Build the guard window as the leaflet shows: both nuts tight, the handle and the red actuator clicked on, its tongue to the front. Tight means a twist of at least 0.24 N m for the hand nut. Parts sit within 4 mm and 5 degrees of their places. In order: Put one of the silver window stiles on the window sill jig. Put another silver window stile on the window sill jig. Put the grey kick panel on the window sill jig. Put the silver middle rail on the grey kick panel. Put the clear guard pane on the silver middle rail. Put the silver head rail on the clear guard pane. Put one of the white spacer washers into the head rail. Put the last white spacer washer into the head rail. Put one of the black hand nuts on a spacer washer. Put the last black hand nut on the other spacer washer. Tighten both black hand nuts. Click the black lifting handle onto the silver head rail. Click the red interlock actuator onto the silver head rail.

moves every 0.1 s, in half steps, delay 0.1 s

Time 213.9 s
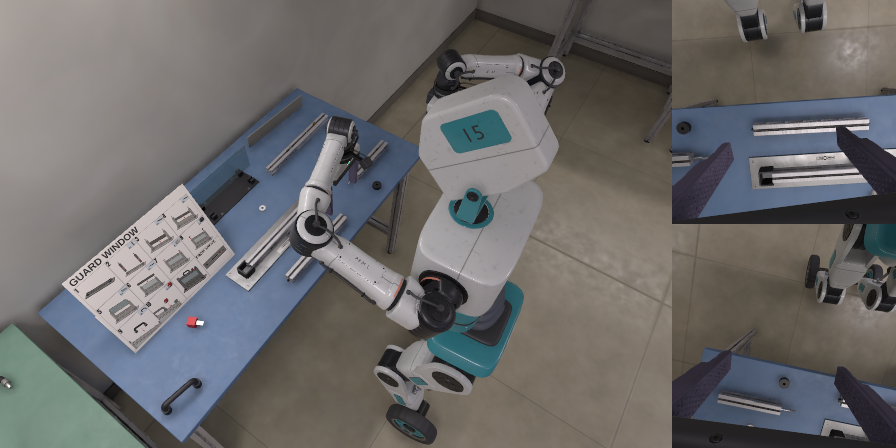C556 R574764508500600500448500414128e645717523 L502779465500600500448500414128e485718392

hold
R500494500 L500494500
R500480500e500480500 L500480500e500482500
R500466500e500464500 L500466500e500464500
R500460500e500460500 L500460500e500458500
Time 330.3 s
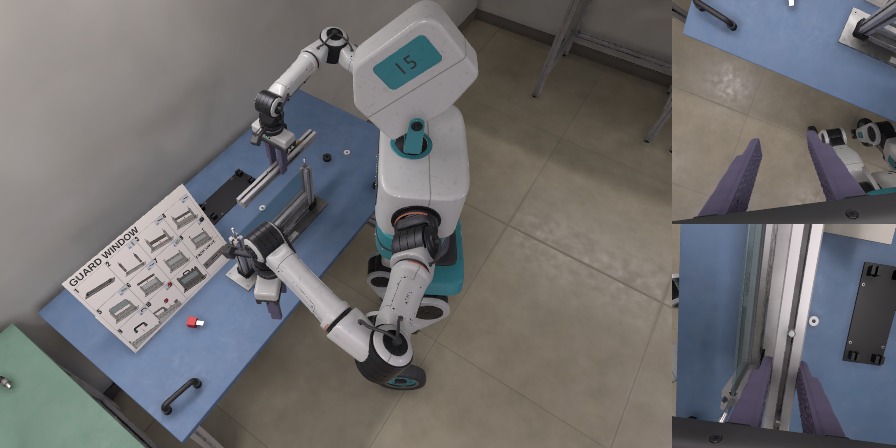C556 R452783492500600501419499558030e494716557 L465759369500600499509501600056e520710322

R489442401
R489446404
R491466416e475474429
R493486436
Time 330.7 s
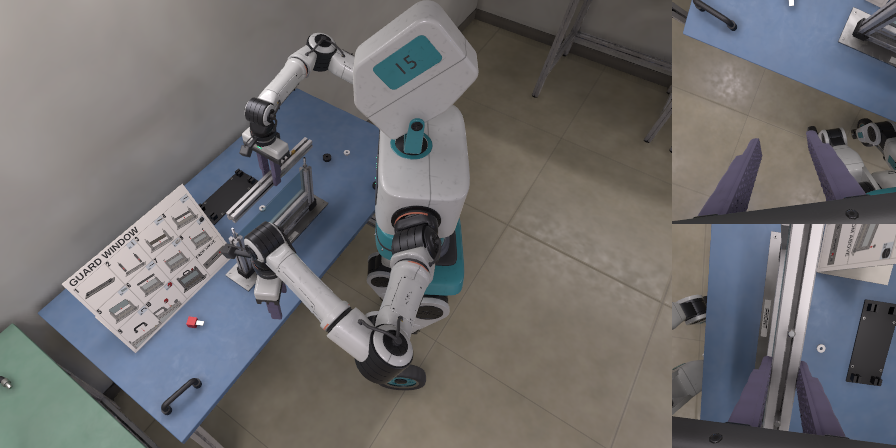C556 R450774474500600501419499558030e486709539 L465759369500600499509501600056e520710322

R496498467
hold
R500498500
R500498500
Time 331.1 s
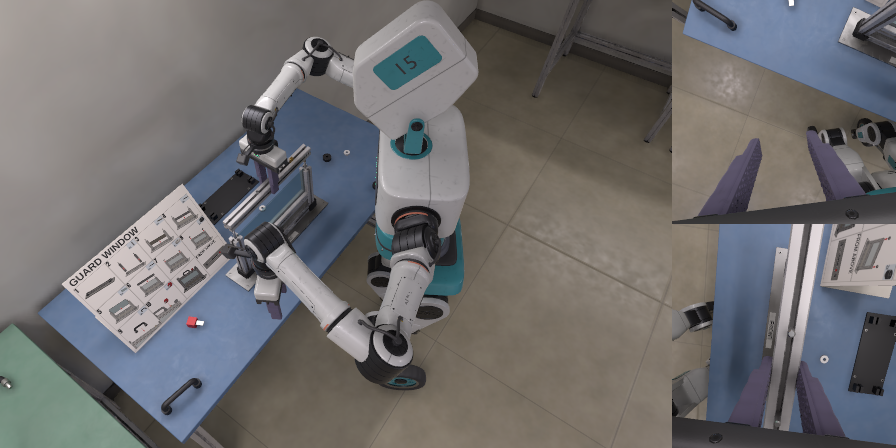C556 R450774470499600500419499558030e485709536 L465759369500600500509501600056e520710322

hold
R499506501
R500512503500500497500
R501514501
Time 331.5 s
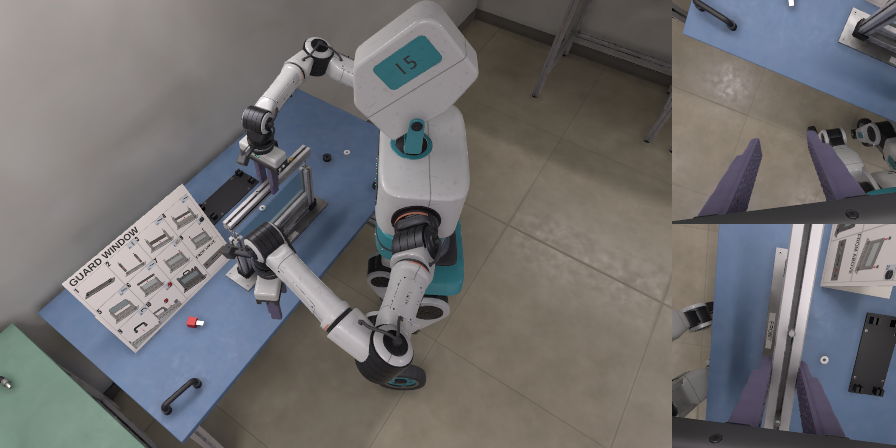C556 R450776470501600500419500558030e485710536 L465759369500600500509500600056e520710322

R500514500
R500514500
R500512500
R500506500
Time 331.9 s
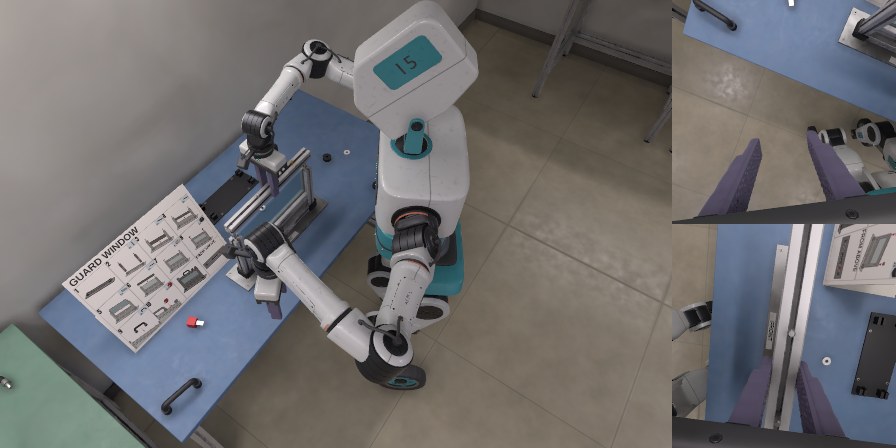C556 R450779470500600500419500558030e485712536 L465759369500600500509500600056e520710322

hold
hold
R500516500
R500534500
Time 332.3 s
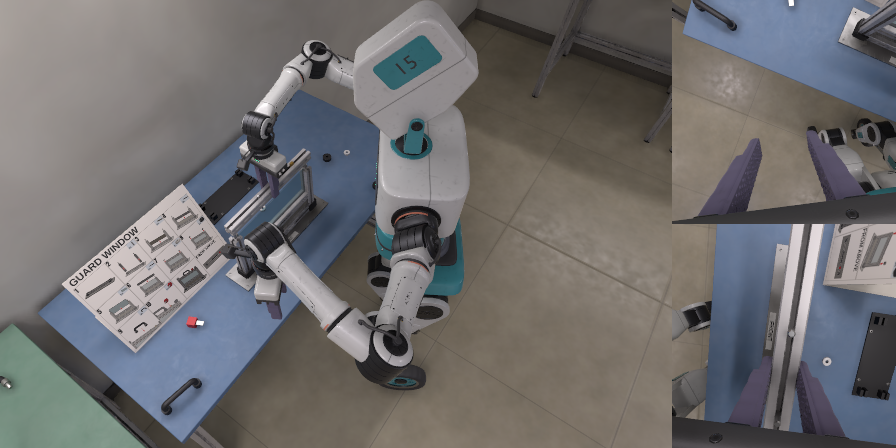C556 R450782470501600500419500558030e484713536 L465759369500600500509500600056e520710322

R500538500
R500532500
R501524501
R501514501
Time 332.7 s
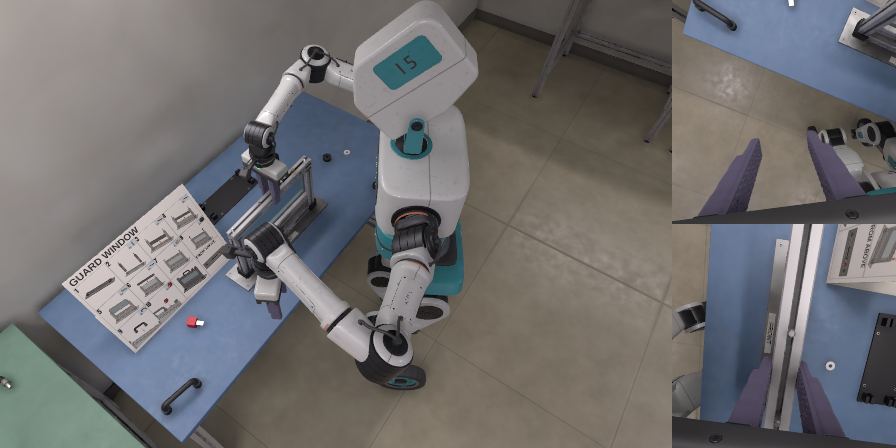C556 R450789470500600500419500558030e483716537 L465759369500600500509500600056e520710322

hold
R501502499
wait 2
R500498500500500500500
hold
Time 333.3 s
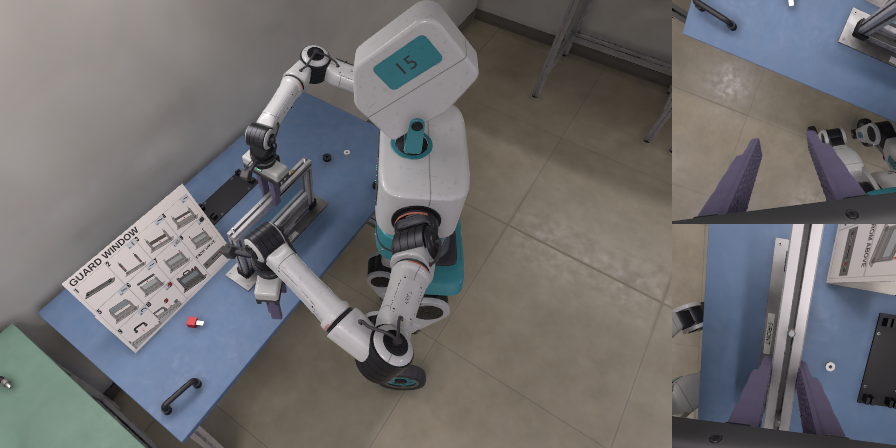C556 R450789470500600500419500558030e483716537 L465759369500600500509500600056e520710322

hold
hold
R500500500500500500527 L500500500500500500492
hold
hold
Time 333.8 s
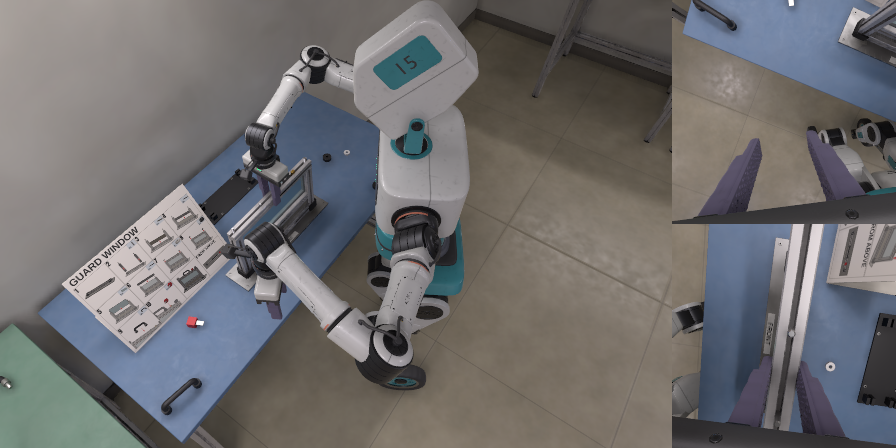C556 R450789470500600500419500558030e483716537 L465759369500600500509500600056e520710322

hold
hold
hold
R500488503
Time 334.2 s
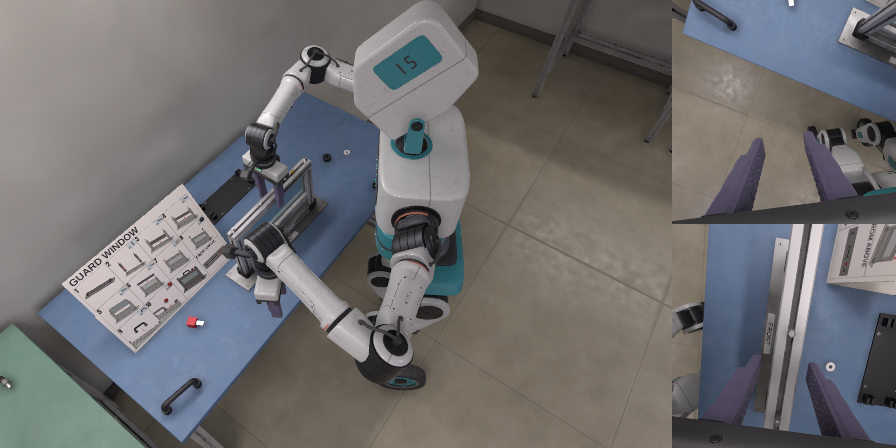C556 R450789470500600500419500558057e483716537 L465759369500600500509500600048e520710322

R504460510500504500500
R513438527500514500500
R525436560500532500500
R535446587500550500500
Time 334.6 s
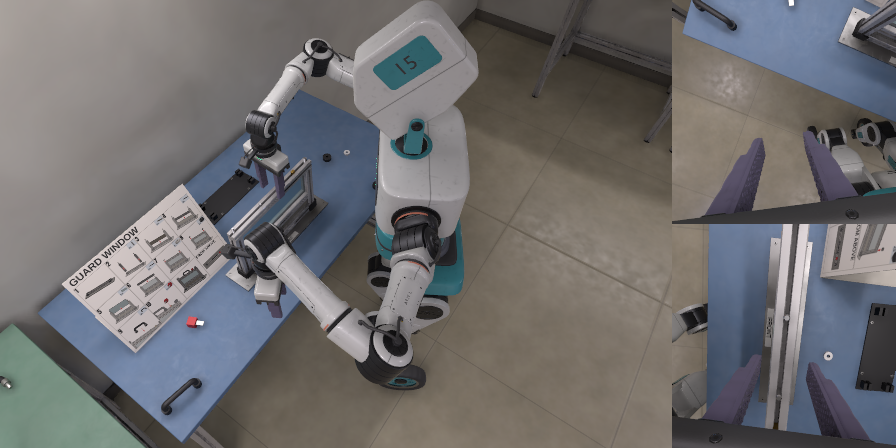C556 R453777477500600500427500568057e488711543 L465759369500600500509500600048e520710322

R539460599499562499500
R539472602500568497500
R542476602501568499500
R543478604501568499500e577492576
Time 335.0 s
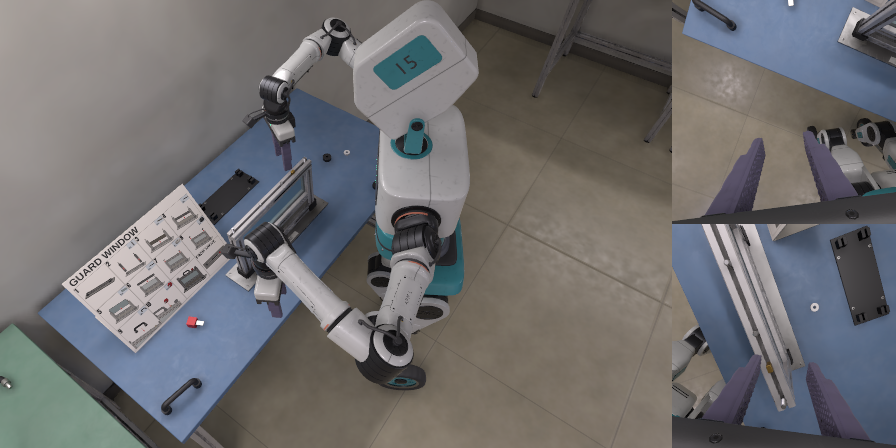C556 R462769502499600500474500597057e502708563 L465759369500600500509500600048e520710322

R543478606501564499500
R542478608501552499500
R542476608500532497500
R543476606500516497500
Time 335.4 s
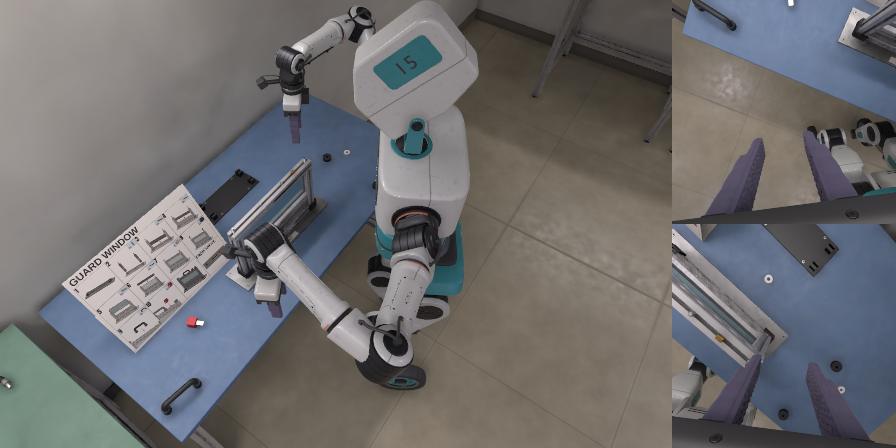C556 R471764523499600499506501600057e521711578 L465759369500600500509500600048e520710322

R544478608
R542478602
R533482585
R524488561
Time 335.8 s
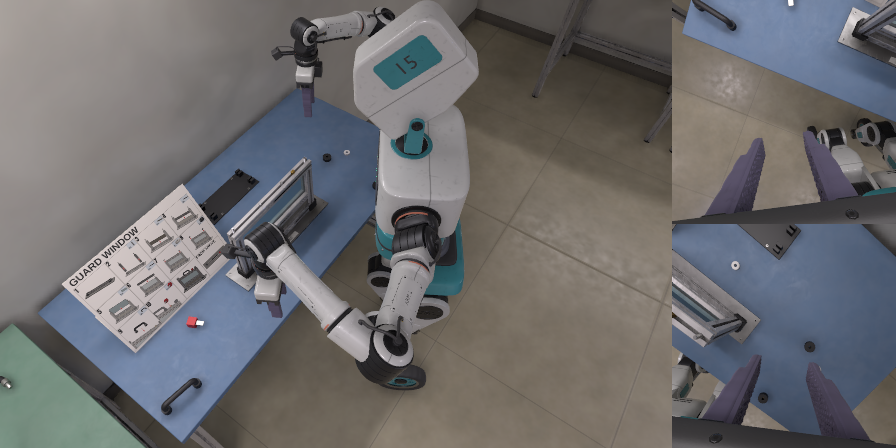C556 R480759546500600499509501600057e537718586 L465759369500600500509500600048e520710322

R511494531
hold
hold
hold
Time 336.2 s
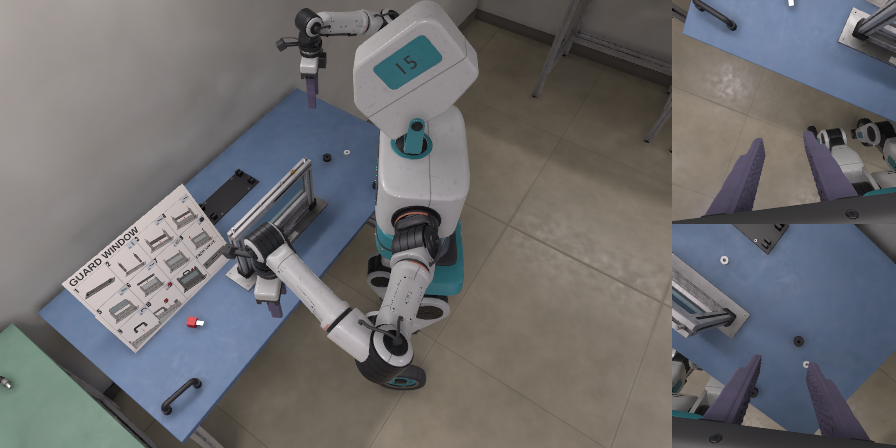C556 R481759548500600499509501600057e539719587 L465759369500600500509500600048e520710322

B500500498
B500500489
B500500476
R501502501 B500500462
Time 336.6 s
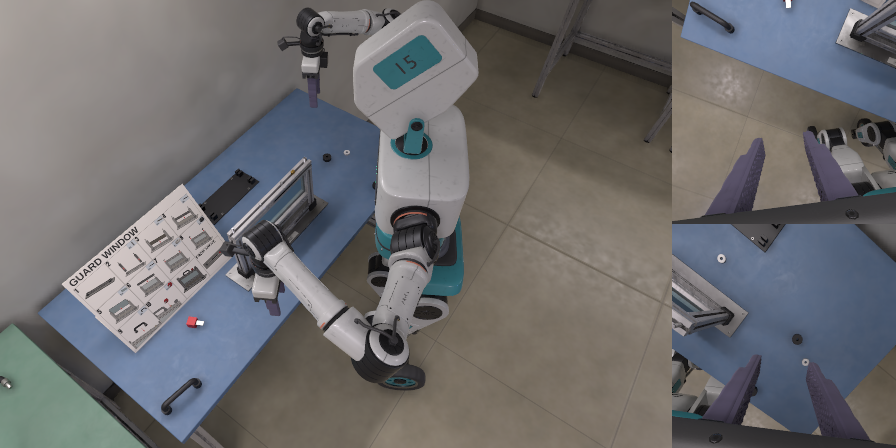C556 R486759552500600500514500599057e544719587 L461759374500600500514500599048e515710323

R503500503 L500500503 B500500450
B500500440
R501500501500502500500 L499500501 B500500433
B500500430
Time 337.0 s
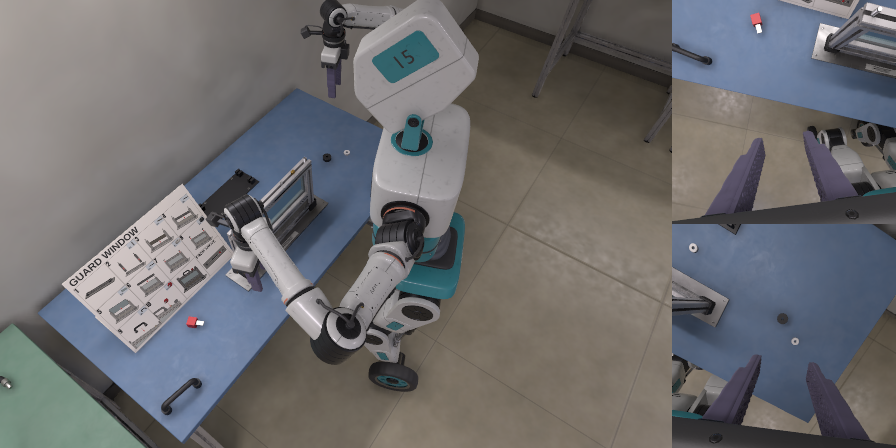C556 R504759563500600500530500595057e569719588 L449759392500600500530500595048e493710334

B500500429
B500500432
B500500437
B500500445
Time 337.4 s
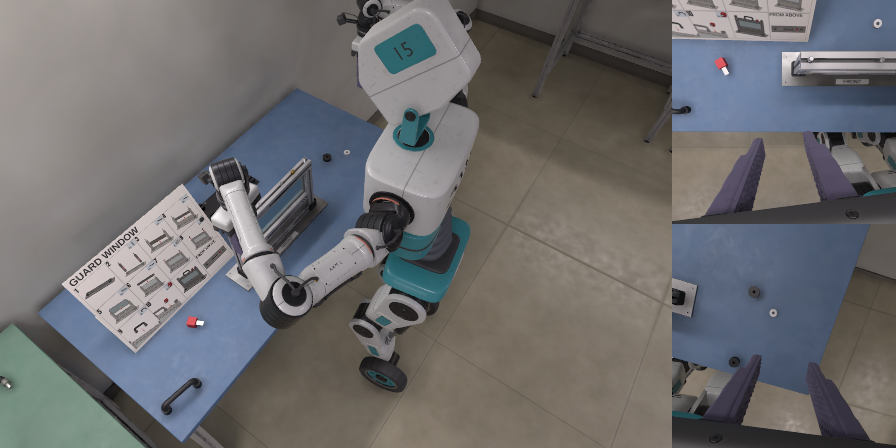C556 R529759573500600500550500587057e598719584 L440759418500600500550501587048e470710351

B500500455
B500500468
R497500500 L500500497 B500500482
hold
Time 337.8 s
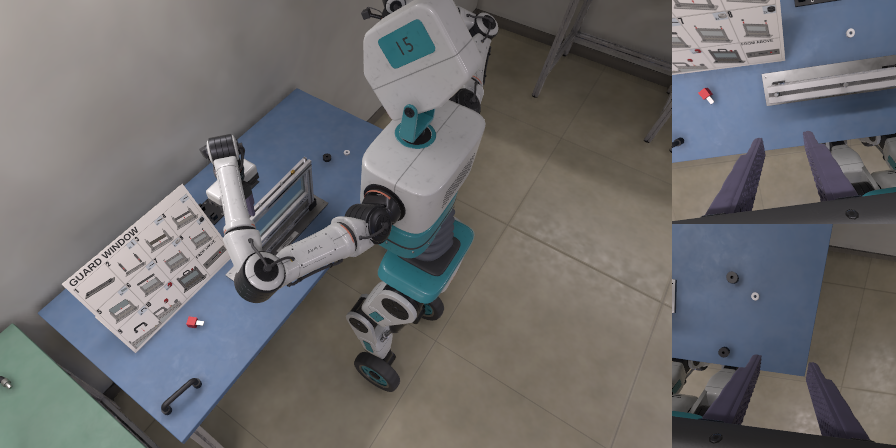C556 R542759576500600500559501581057e612719579 L437759431500600499558501581048e460710361

R499500499501498499500 L500500497
R499500499
R500500500500500500500
hold
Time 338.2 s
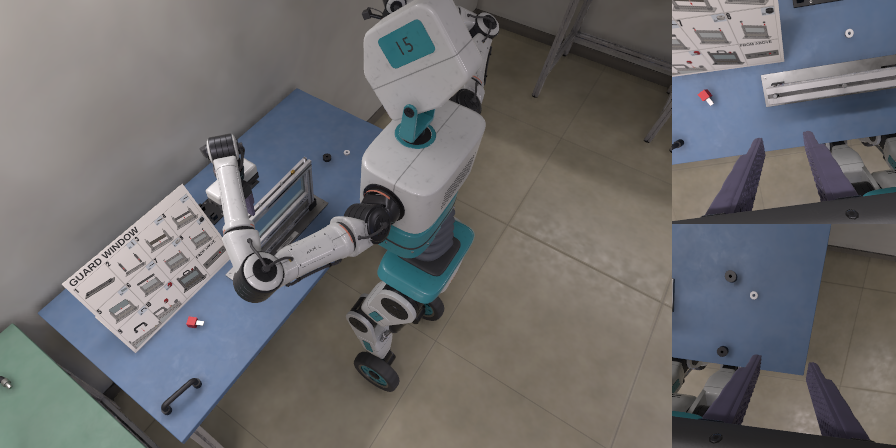C556 R542759576500600500558500581057e612719579 L437759430500600500558500581048e460710361

R500500500
hold
hold
L498500538500506500500
L495500578500512500500
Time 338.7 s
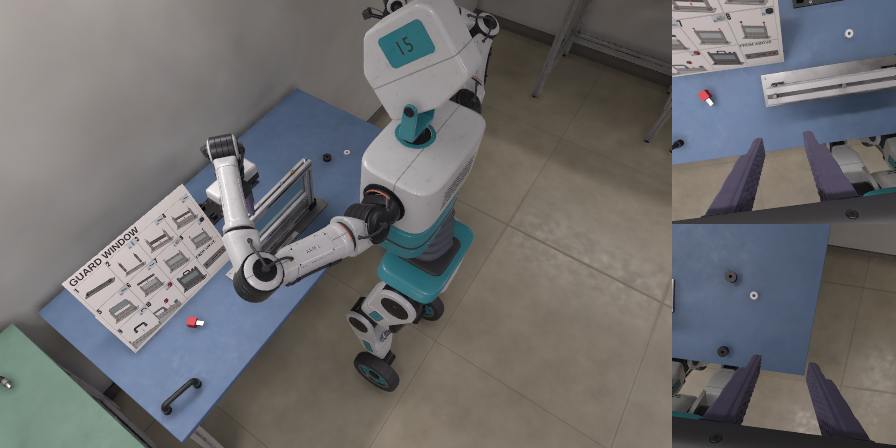C556 R542759576500600500558500581057e612719579 L437759436500600500561500579048e459708364

L492500603500518500500
L492500617500524500500
L492500623500526500500e475452612
L493500624501528501500e479464613
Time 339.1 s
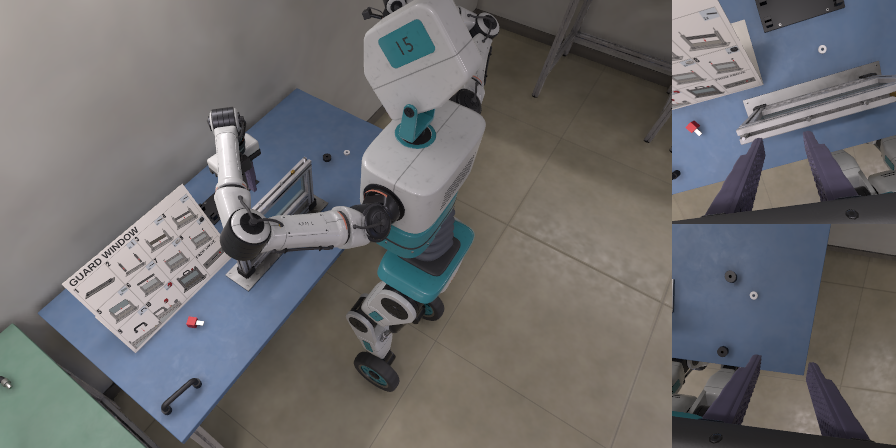C556 R542759576500600500558500581057e612719579 L435759461500600499574501567048e452697386

L492504623501532501500e484480614
L492514620503532500500e488494613
L492536612503532500500
L492562598503534500500
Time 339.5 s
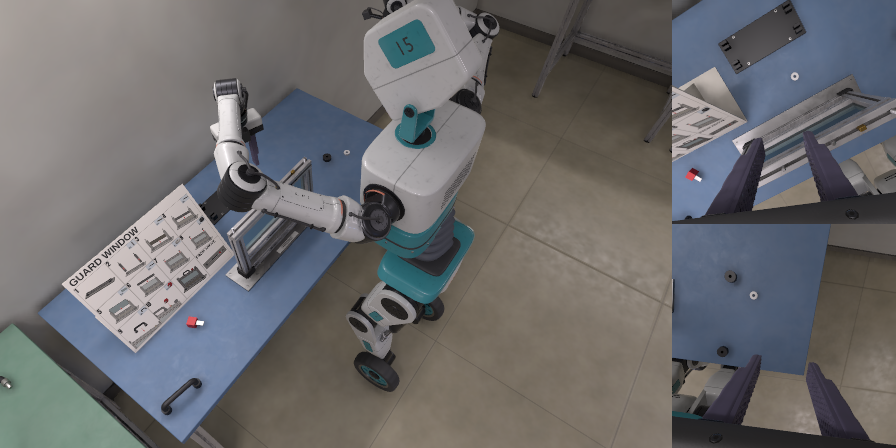C556 R542759576500600500558500581057e612719579 L434765487501600499588500547048e449695411

L494592571504534501500
L495612544503534503500
L497620525501534501500
L498622516501534501500e484552524
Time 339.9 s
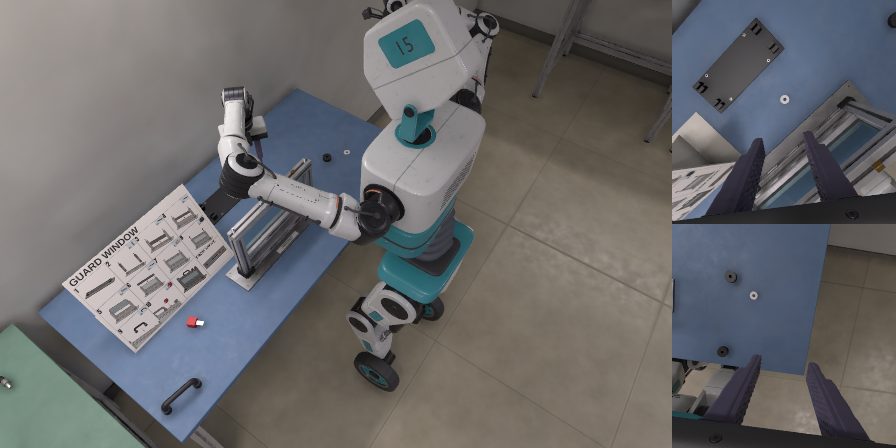C556 R542759576500600500558500581057e612719579 L433786496500600499597500525048e445706423

L497622514501532501500
L498620513503530500500
L500620514503526500500
L497618514501524501500
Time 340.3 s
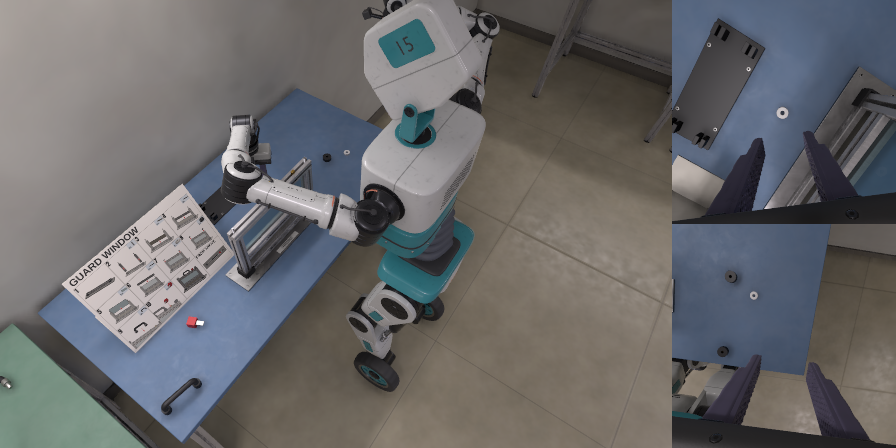C556 R542759576500600500558500581057e612719579 L433816499500600500600500500048e443720429

L498610513501522501500
L499592510501516501500
L499552507501508501500
hold
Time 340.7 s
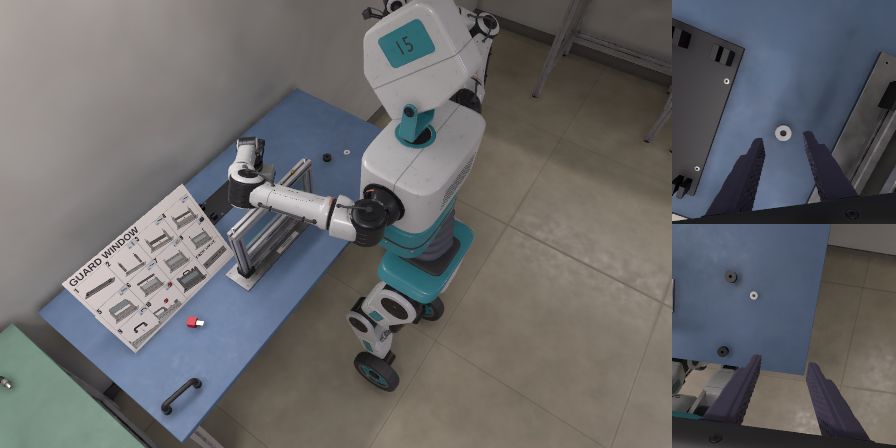C556 R542759576500600500558500581057e612719579 L432833501500600500600500490048e443732434

L500500500
hold
L499502499
L500518500
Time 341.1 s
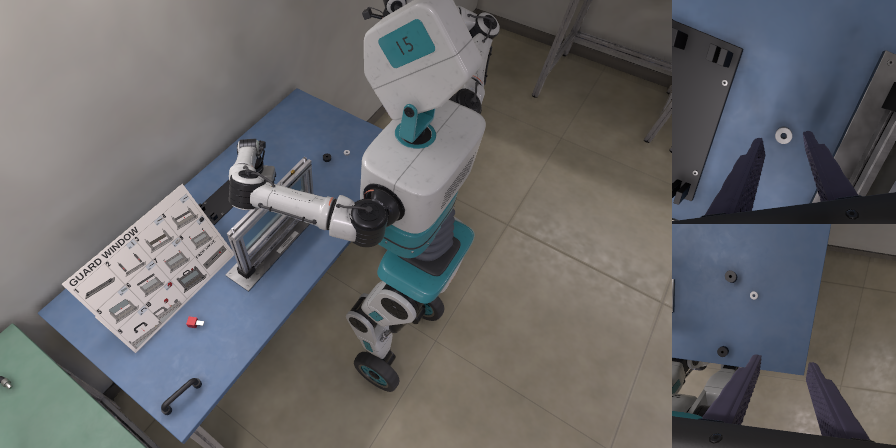C556 R542759576500600500558500581057e612719579 L432833501500600500600500490048e443732434

L500536500
L500540500e504522516
L499532501e504516510
L500518500e501512504
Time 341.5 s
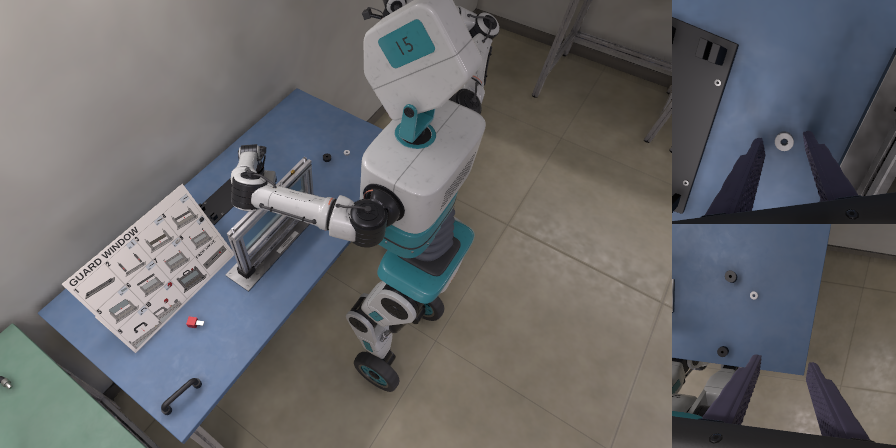C556 R542759576500600500558500581057e612719579 L432841501500600500600500490048e444736436

L500506500500500500500e501500501
hold
hold
L500500500500500500460
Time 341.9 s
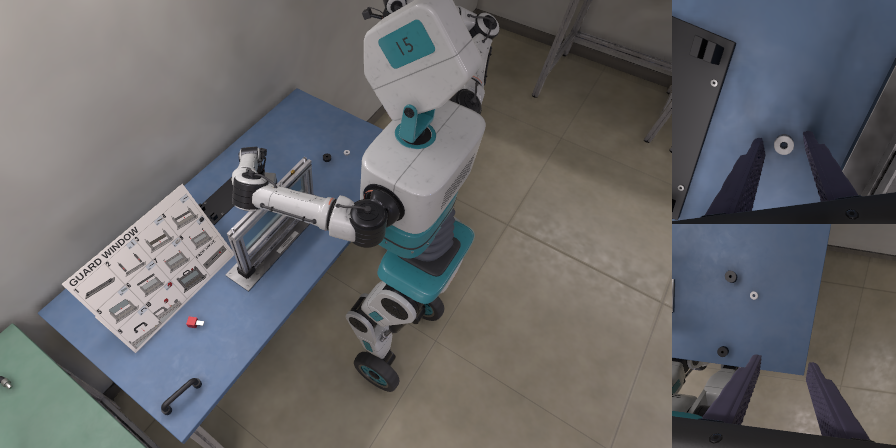C556 R542759576500600500558500581057e612719579 L432841501500600500600500490048e444736437

L499500499500500500460
L500500500500500500460
L500500500
L500500500500500500466
hold
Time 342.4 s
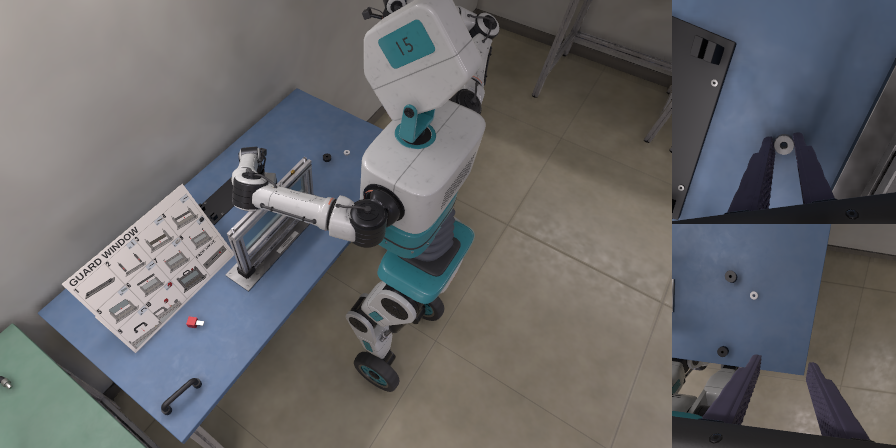C556 R542759576500600500558500581057e612719579 L432841501500600500600500490022e444736437

L500494500
L500464500
L500430500
L500402500
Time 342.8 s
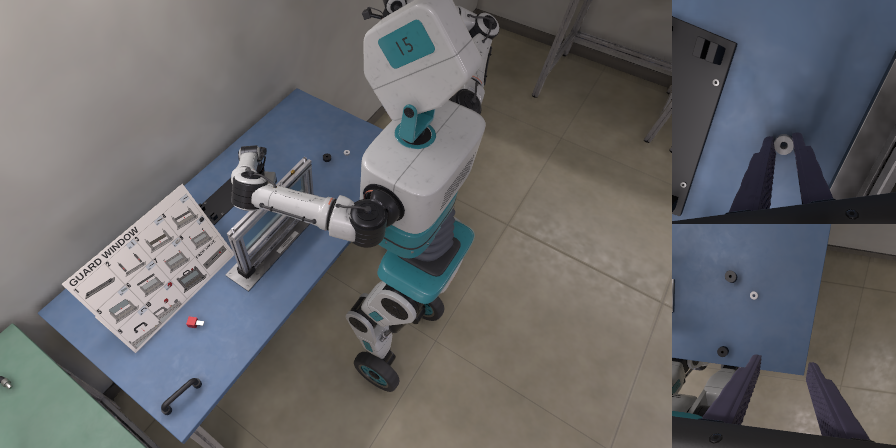C556 R542759576500600500558500581057e612719579 L432836501500600500600500490022e444731435

L501384499
L501376499
L501376501
L500378500e510438487
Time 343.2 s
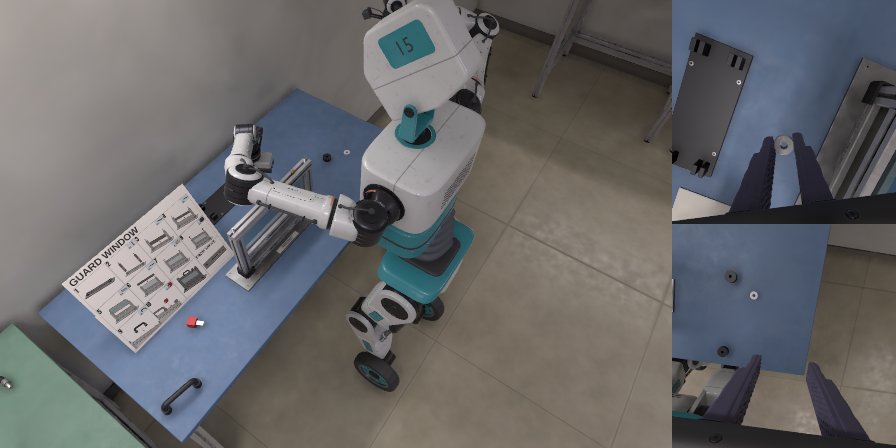C556 R542759576500600500558500581057e612719579 L432806501499600501600501490022e443718429

L500378497
L499380487
L495386469
L493410436
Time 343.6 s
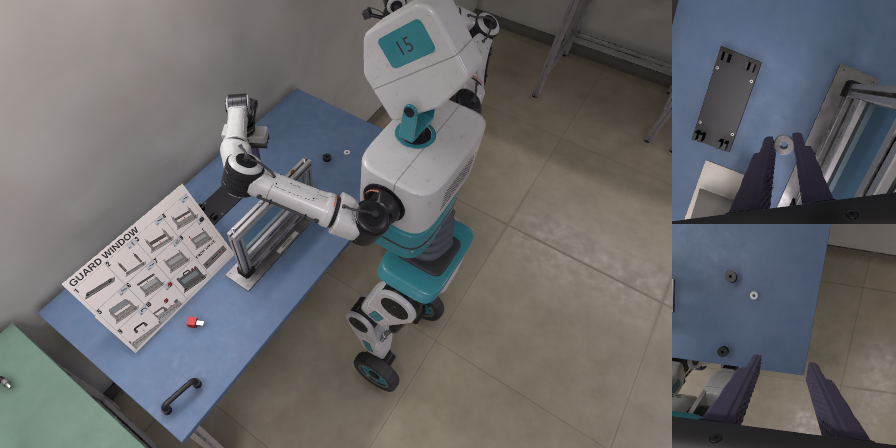C556 R542759576500600500558500581057e612719579 L432783499500600501600500490022e446705423

L491438405
L487466387e501486395
L487488378e505500388
L487500375e509514387
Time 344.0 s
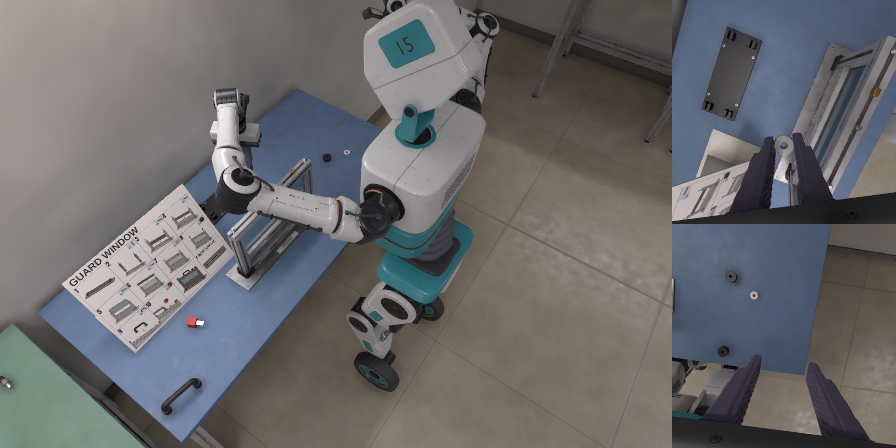C556 R542759576500600500558500581057e612719579 L430770477499600501600501490022e446702400

L487504375e515524390
L487504375e522532391
L488506380e528538400
L489518398e526538421
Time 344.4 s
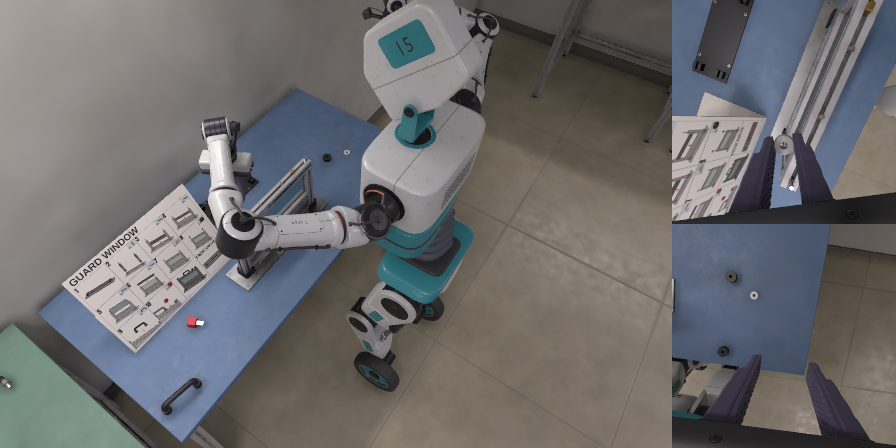C556 R542759576500600500558500581057e612719579 L427770450500600501600501490022e451709375

L492528424
L495522460
hold
L500502500
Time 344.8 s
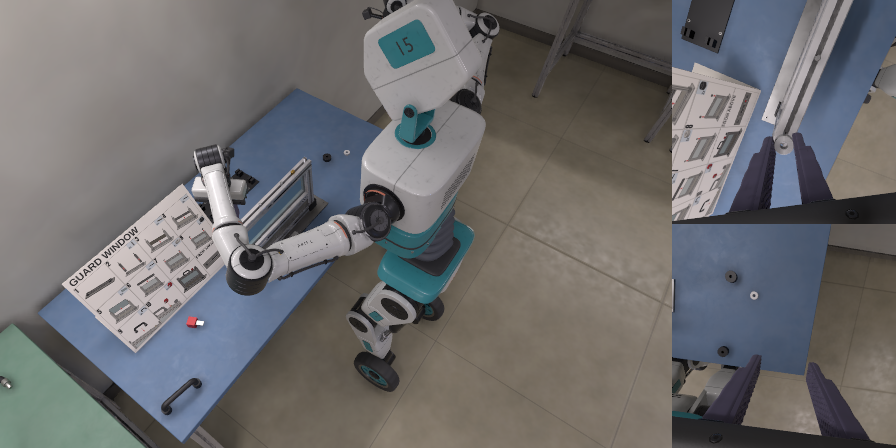C556 R542759576500600500558500581057e612719579 L425774436500600500600500490022e454714367

hold
L499502499
L499508499500502500500
L500514500
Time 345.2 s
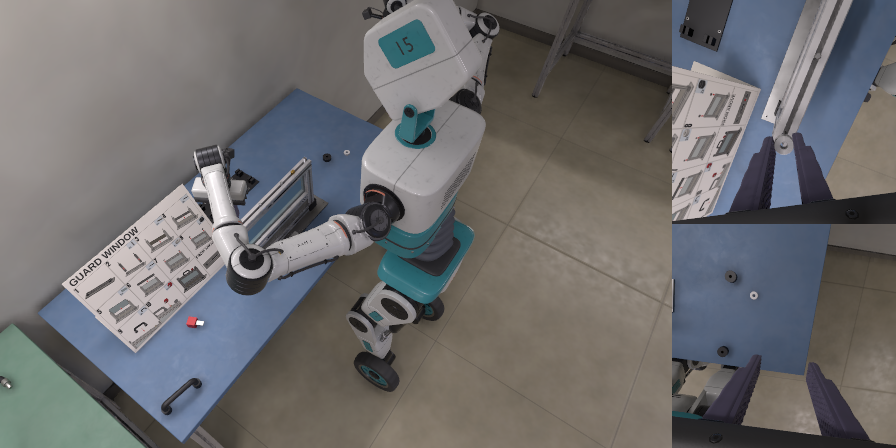C556 R542759576500600500558500581057e612719579 L425775436500600500600500490022e454714367

L500516500
L499516499
L500516500
L500518500
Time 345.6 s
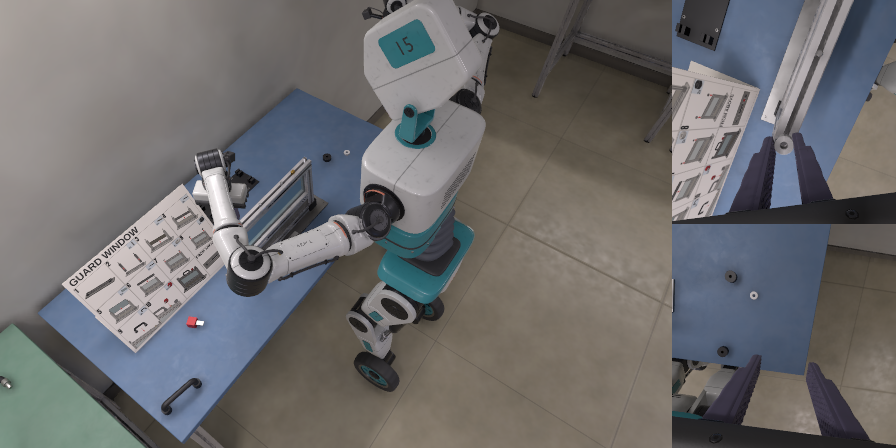C556 R542759576500600500558500581057e612719579 L425779436500600500599500490022e454715367

L500518500
L500516500
hold
hold
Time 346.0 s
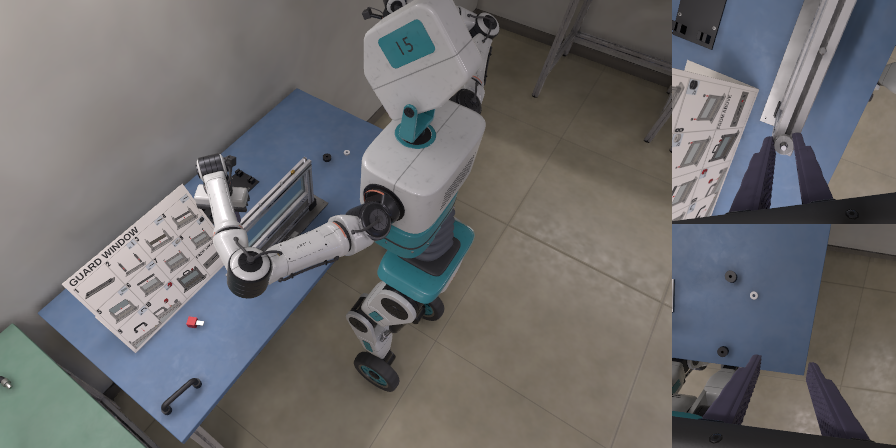C556 R542759576500600500558500581057e612719579 L425782436500600500599500490022e454716367

hold
R500500500500500500491 L500500500500500500526
hold
hold
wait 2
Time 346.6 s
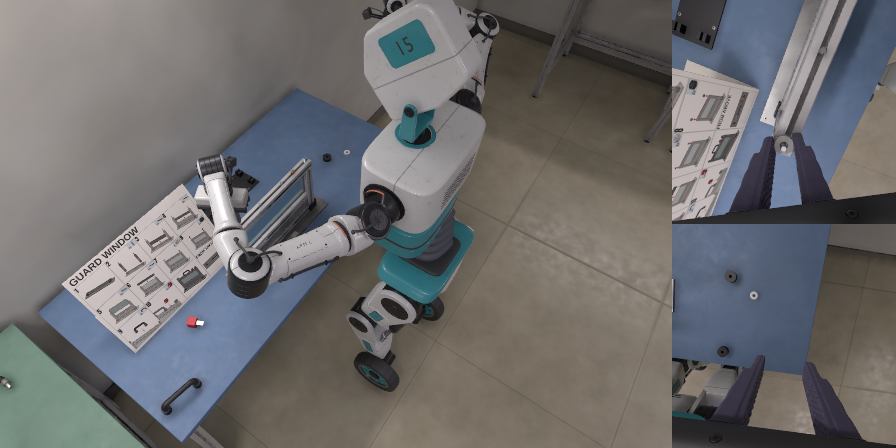C556 R542759576500600500558500581048e612719579 L425782436500600500599500490041e454716367

hold
R493516499500496500500 L503484500500498500500
R480546494500486500500 L507456496500496500500
R468572493500476500500 L520432489500486500500
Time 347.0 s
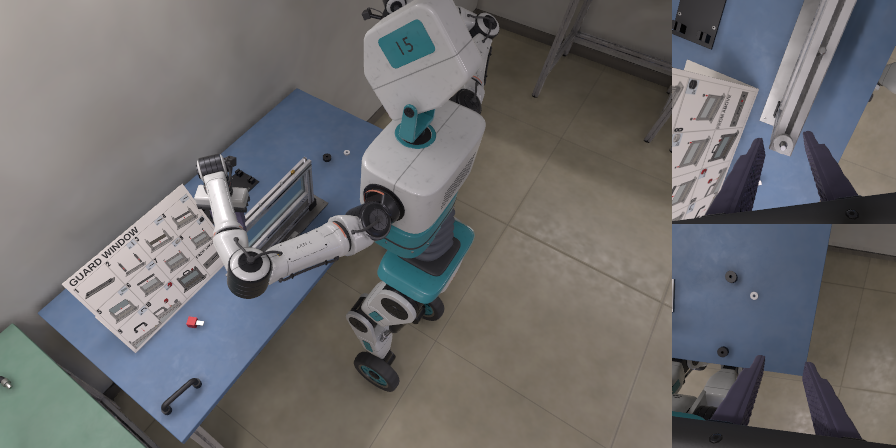C556 R540764575500600500554500584048e611720580 L426777436500600500600500491048e454715366

R459590490500468500500 L537420478500472500500
R455600488500460500500 L544422473499468499500e520486478
R455602488501454501500 L543438475499472499500
R453602490500452503500 L530462482499482499500
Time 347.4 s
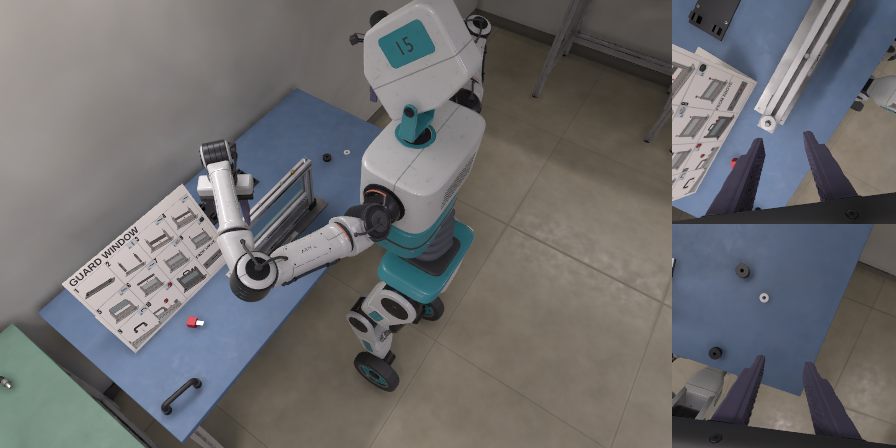C556 R530785573501600500528500596048e604723582 L435761431499600500599501513048e458713362

R452602488500450503500e456514510 L513486493
R452602488500450503500 L503498500
R453600490500452503500
R453602490501454501500 L500500500
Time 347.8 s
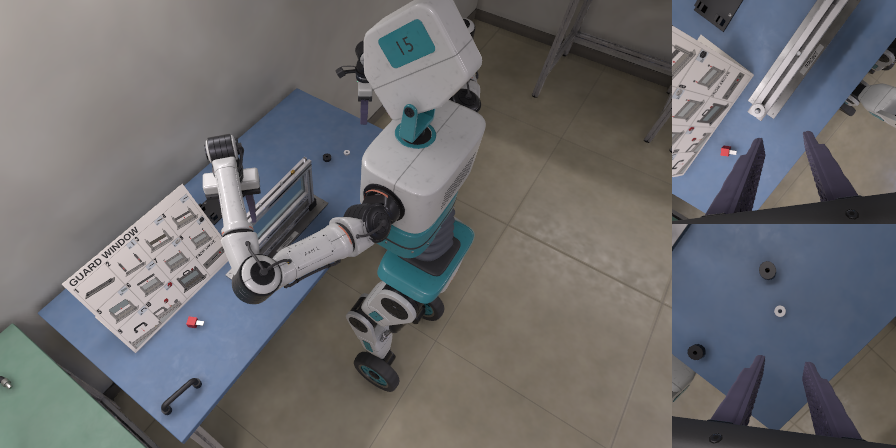C556 R521805571501600500495500600048e592728584 L436759430500600500599500515048e459713362

R453602490501456501500
R455596491500462503500
R460584491500470503500e445530495
R472560494501482501500e459516495
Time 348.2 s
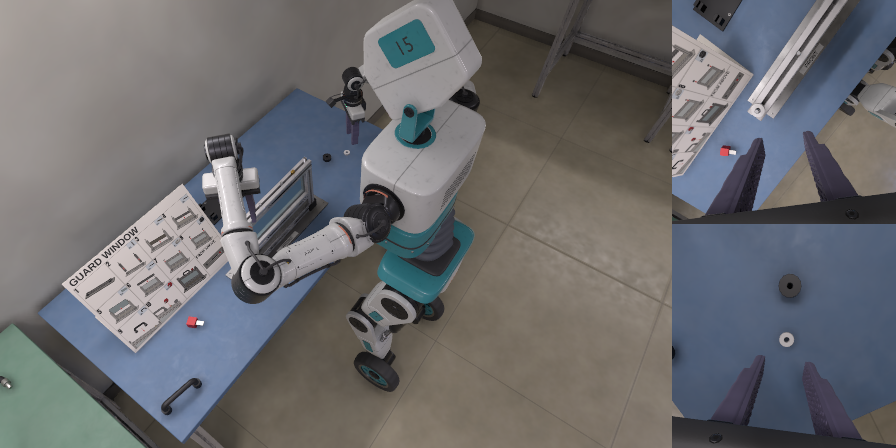C556 R511829568501600500462501592048e579736584 L436759430500600500599500515048e459713362

R486526497501492501500e480508497
hold
hold
hold
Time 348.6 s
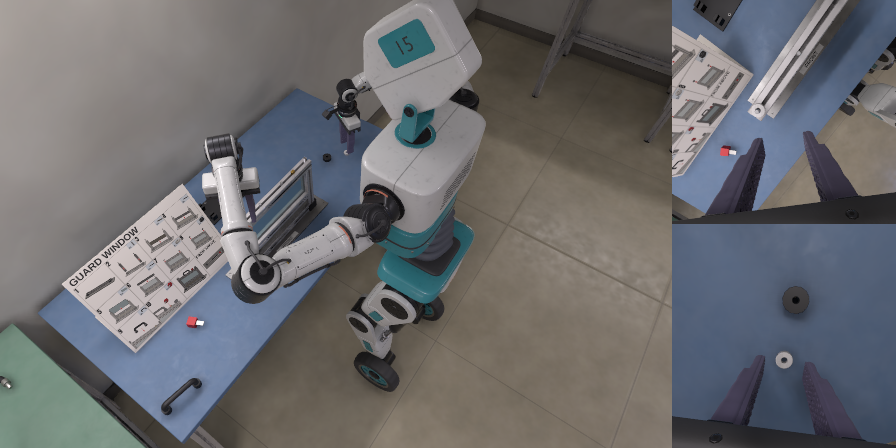C556 R509833567500600500459500591048e576737584 L436759430500600500599500515048e459713362

R499518501
R499536501
R500540500499500501500
R500534500
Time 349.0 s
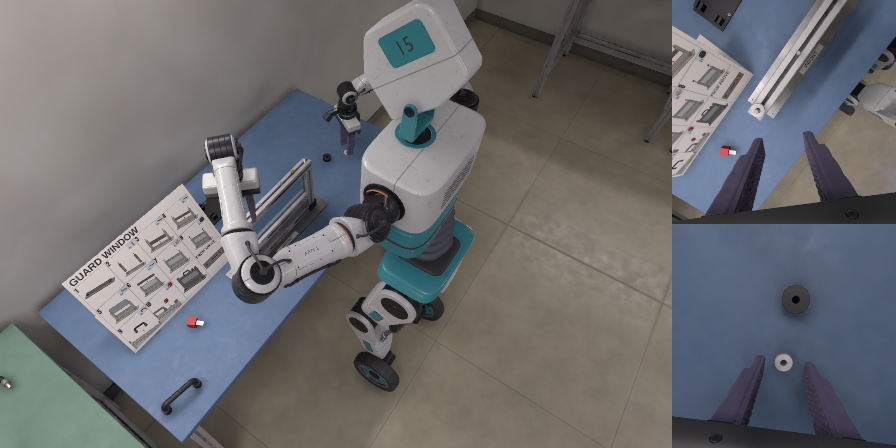C556 R509838568500600500459500591048e575739583 L436759430500600500599500515048e459713362

R500518500
hold
R500500500
hold
R500500500500500500460
